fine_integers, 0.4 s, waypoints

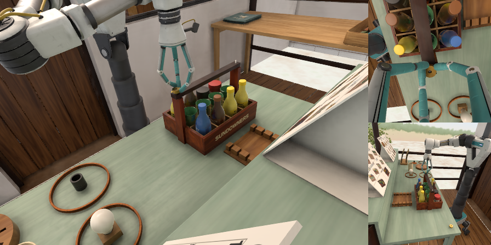R 466 -197 230, 0 1 -100, 52 -85 -1, 12, tips 0 -8 196, 6 13 198, -8 -14 192. Base. Camera 819 -733 566, -44 67 -60, 87 48 -9
46634,-19727,23004,-30114,-8524,-84,1225,0,-795,19603,581,1265,19830,-764,-1372,19225,0,0,0

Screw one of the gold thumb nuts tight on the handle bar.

46250,-20634,23060,-30220,-8449,8,790,0,-928,19625,582,1283,19824,-780,-1316,19221,-4,-66,-4
